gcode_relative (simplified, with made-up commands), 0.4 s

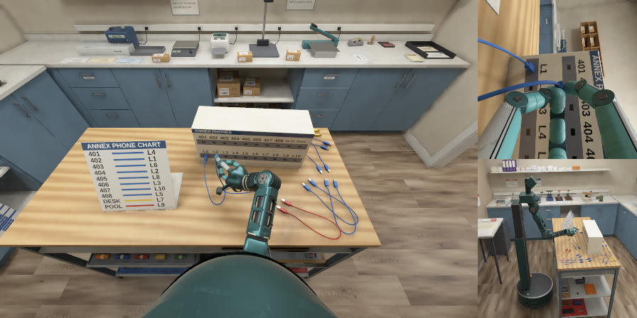R 595 78 135, 77 64 -6, 40 -41 82, 8, tips 0 -7 152, 16 9 155, 10 -6 134. Base. Head 0 50. Camera 107 0 731, 64 0 -77, 0 -100 0

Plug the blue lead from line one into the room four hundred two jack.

G91 G1 X11.6 Y14.6 Z5.7 A14.1 B-0.2 C-0.1 S0.0
